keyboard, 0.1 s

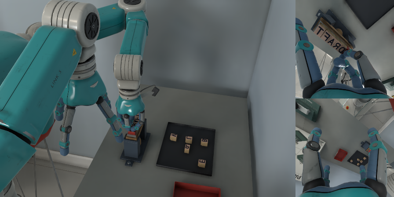R -118 380 435, 0 100 0, 44 0 90, 126, tips 0 -73 123, 72 0 123, 0 72 123, -72 0 123. L -49 589 666, 0 100 0, 97 0 -24, 0, tips 0 5 122, 99 0 106, 0 -5 122, 17 0 87. Camera 704, 0 58 81, 100 0 0

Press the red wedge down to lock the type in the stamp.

L> r2 middle 0 -1 1
